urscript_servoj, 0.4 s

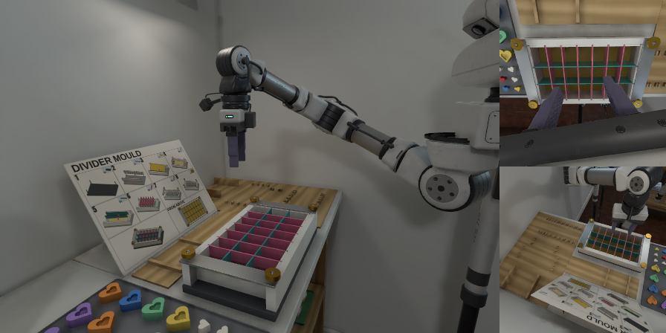R joints 33 110 -68 90 -69 111 52, 707 130 256, 0 0 -100, 22 -98 0, 59. Torso joints 580. Base. Camera 401 711 397, 42 -88 -24, -91 -42 -3
servoj([0.5818, 1.9139, -1.1783, 1.5778, -1.1988, 1.9347, 0.9139])
rq_move(118)
set_torso([0.580])
set_base([0.000, 0.000, 0.0000])

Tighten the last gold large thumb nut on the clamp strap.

halt
